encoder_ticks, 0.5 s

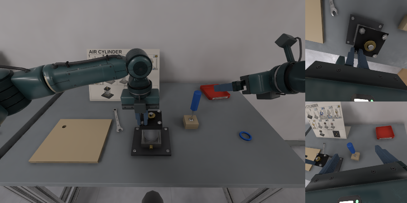R joints 100 80 -86 130 68 -53 -141, 483 -257 279, 77 28 -57, 34 -94 0, 110. L joints 91 21 -85 96 92 -95 -104, 440 36 159, 0 0 -100, 1 -100 0, 12. Torso joints 357. Base. Head 0 38. Camera 116 0 498, 79 0 -62, 0 -100 0
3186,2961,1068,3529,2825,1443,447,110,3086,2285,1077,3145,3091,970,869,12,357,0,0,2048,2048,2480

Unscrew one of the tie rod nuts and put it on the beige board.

3188,2961,1069,3528,2828,1442,446,110,3099,2284,1063,3145,3102,977,1625,0,356,0,0,2048,2049,2479
